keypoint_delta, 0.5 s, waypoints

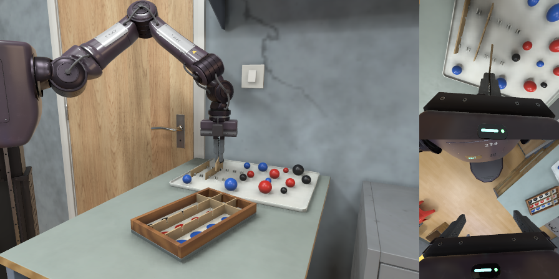R -493 -134 546, 0 100 0, 90 0 44, 110. L 31 247 887, 0 100 0, 99 0 -16, 2. Base. Camera 336, 0 21 98, 100 -1 0

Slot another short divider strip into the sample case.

R500500500501500501501500501 L476500359494500509506500488 B500500500
